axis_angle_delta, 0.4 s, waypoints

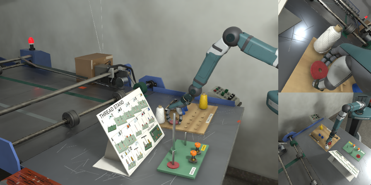R 522 -385 28, 5 4 -100, 69 -73 0, 50, tips 15 11 124, 24 77 125, 6 75 125. Base. Camera 1010 1162 757, -17 -93 -32, -98 18 -2

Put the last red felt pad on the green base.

position: 0.0 0.4 1.2; rotation: 0.01 0.01 1.00 0.5; gripper: 3.4; thumb: 0.0 1.1 -0.1; index: 0.0 -0.7 0.0; middle: 0.0 -0.6 -0.1
